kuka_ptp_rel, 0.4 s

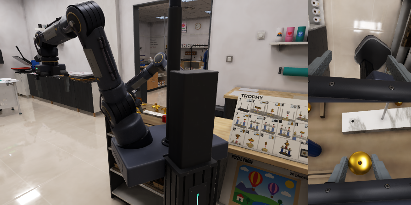R joints -19 68 10 74 -72 70 126, 591 -74 928, 30 -50 -81, -86 -52 0, 47. L joints 10 -11 -17 100 -21 81 4, 278 441 1183, 0 0 -100, 50 -86 0, 110. Torso joints 591. Base. Camera -664 378 1361, 88 -40 -27, -42 -91 0

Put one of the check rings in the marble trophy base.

R: PTP_REL {A1 2.69, A2 -9.42, A3 -0.05, A4 11.46, A5 2.75, A6 2.42, A7 7.73}
R: GRIP(37.0)
L: PTP_REL {A1 -0.02, A2 -0.02, A3 0.05, A4 -0.16, A5 0.00, A6 0.19, A7 0.01}
SET_torso({t1 -1.0})
